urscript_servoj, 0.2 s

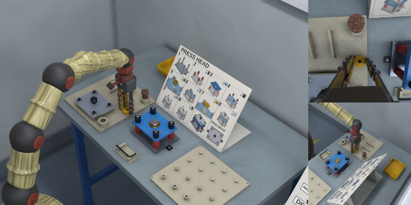R joints -6 23 23 71 0 63 18, 696 76 25, 0 0 -100, -21 -98 0, 41. Torso joints 49. Base. Camera -514 -1050 1470, 59 47 -65, 62 -79 -1
servoj([-0.1099, 0.3995, 0.4000, 1.2369, 0.0065, 1.0999, 0.3194])
rq_move(176)
set_torso([0.049])
set_base([0.000, 0.000, 0.0000])

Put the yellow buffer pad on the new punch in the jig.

servoj([-0.1106, 0.3912, 0.3829, 1.2277, 0.0044, 1.1360, 0.3206])
rq_move(184)
set_base([0.000, 0.000, -0.0001])
